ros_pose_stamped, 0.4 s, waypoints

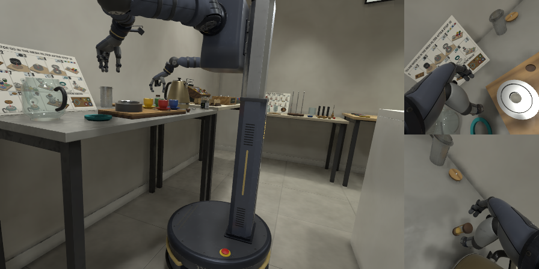R 588 -344 920, -1 0 -100, 97 25 -1, 59, tips 15 10 125, 24 83 125, 7 83 125, -10 40 66, -21 39 60. L 479 230 1002, 0 0 -100, -98 17 0, 69, tips 15 -5 125, 24 -88 125, 6 -89 126, -10 -40 66, -21 -39 60. Base. Camera -228 1029 931, 32 -93 -19, -94 -34 7
right_pose: {position: {x: 0.5876, y: -0.3444, z: 0.9203}, orientation: {x: -0.614, y: -0.789, z: 0.002, w: 0.002}}
right_gripper: {position: 0.0585}
right_thumb: {thumb_x: 0.0150, thumb_y: 0.0097, thumb_z: 0.1246}
right_index: {index_x: 0.0238, index_y: 0.0831, index_z: 0.1253}
right_middle: {middle_x: 0.0066, middle_y: 0.0833, middle_z: 0.1253}
right_ring: {ring_x: -0.0097, ring_y: 0.0403, ring_z: 0.0662}
right_little: {little_x: -0.0214, little_y: 0.0390, little_z: 0.0600}
left_pose: {position: {x: 0.4788, y: 0.2298, z: 1.0020}, orientation: {x: 0.643, y: -0.766, z: 0.002, w: 0.001}}
left_gripper: {position: 0.0686}
left_thumb: {thumb_x: 0.0150, thumb_y: -0.0047, thumb_z: 0.1247}
left_index: {index_x: 0.0237, index_y: -0.0878, index_z: 0.1253}
left_middle: {middle_x: 0.0064, middle_y: -0.0886, middle_z: 0.1256}
left_ring: {ring_x: -0.0099, ring_y: -0.0399, ring_z: 0.0661}
left_little: {little_x: -0.0214, little_y: -0.0386, little_z: 0.0599}
base: {forward: 0.0000, left: 0.0000, turn_left: 0.000}

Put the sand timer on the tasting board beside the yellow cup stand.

right_pose: {position: {x: 0.5947, y: -0.3557, z: 0.9138}, orientation: {x: -0.609, y: -0.793, z: 0.001, w: -0.001}}
right_gripper: {position: 0.0583}
right_thumb: {thumb_x: 0.0151, thumb_y: 0.0099, thumb_z: 0.1246}
right_index: {index_x: 0.0238, index_y: 0.0833, index_z: 0.1258}
right_middle: {middle_x: 0.0066, middle_y: 0.0830, middle_z: 0.1252}
right_ring: {ring_x: -0.0097, ring_y: 0.0404, ring_z: 0.0662}
right_little: {little_x: -0.0212, little_y: 0.0390, little_z: 0.0600}
left_pose: {position: {x: 0.4787, y: 0.2302, z: 1.0019}, orientation: {x: 0.643, y: -0.766, z: 0.002, w: 0.001}}
left_gripper: {position: 0.0687}
left_thumb: {thumb_x: 0.0151, thumb_y: -0.0047, thumb_z: 0.1247}
left_index: {index_x: 0.0236, index_y: -0.0884, index_z: 0.1253}
left_middle: {middle_x: 0.0063, middle_y: -0.0888, middle_z: 0.1256}
left_ring: {ring_x: -0.0099, ring_y: -0.0402, ring_z: 0.0655}
left_little: {little_x: -0.0210, little_y: -0.0391, little_z: 0.0595}
